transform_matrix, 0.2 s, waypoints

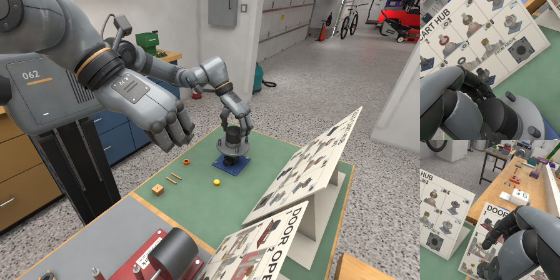R 600 -1 343, -3 34 -94, 100 9 0, 9, tips 17 28 124, 25 64 125, 6 44 75, -13 40 66. L 509 345 148, 0 0 -100, -100 -2 0, 51, tips 17 -11 123, 26 -79 125, 6 -79 125, -14 -43 56. Camera 843 -200 554, -52 64 -57, 78 63 0
right matrix: -0.080 0.996 -0.031 0.600 0.937 0.086 0.339 -0.001 0.340 -0.002 -0.940 0.343; gripper: 0.009; thumb: 0.017 0.028 0.124; index: 0.025 0.064 0.125; middle: 0.006 0.044 0.075; ring: -0.013 0.040 0.066
left matrix: 0.018 -1.000 0.003 0.509 -1.000 -0.018 -0.001 0.345 0.001 -0.003 -1.000 0.148; gripper: 0.051; thumb: 0.017 -0.011 0.123; index: 0.026 -0.079 0.125; middle: 0.006 -0.079 0.125; ring: -0.014 -0.043 0.056

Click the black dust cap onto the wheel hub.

right matrix: -0.080 0.996 -0.031 0.601 0.937 0.086 0.339 -0.001 0.340 -0.002 -0.940 0.343; thumb: 0.017 0.027 0.124; index: 0.026 0.065 0.125; middle: 0.006 0.044 0.074
left matrix: 0.019 -1.000 0.001 0.509 -1.000 -0.019 -0.001 0.345 0.001 -0.001 -1.000 0.147; gripper: 0.055; thumb: 0.017 -0.009 0.123; index: 0.027 -0.082 0.125; middle: 0.006 -0.082 0.125; ring: -0.013 -0.043 0.056
